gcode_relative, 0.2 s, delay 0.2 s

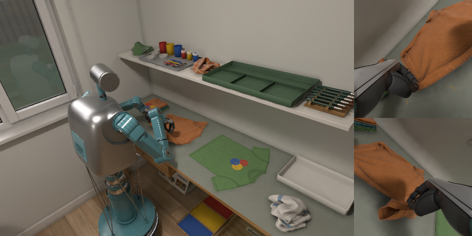R 428 -114 894, -5 0 -100, 100 -8 -5, 0, tips 15 48 120, 22 53 124, 3 53 124. L 462 164 849, -14 1 -99, -99 1 14, 0, tips 16 -47 121, 21 -60 126, 4 -52 123. Base. Camera -424 -1249 1875, 54 66 -52, 73 -68 -9

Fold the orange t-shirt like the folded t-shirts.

T1 G91 G1 X36.5 Y0.7 Z-10.4 A-0.2 B4.4 C2.0 S0.0
T2 G91 G1 X12.6 Y1.0 Z-2.4 A-0.1 B5.8 C0.0 S0.0
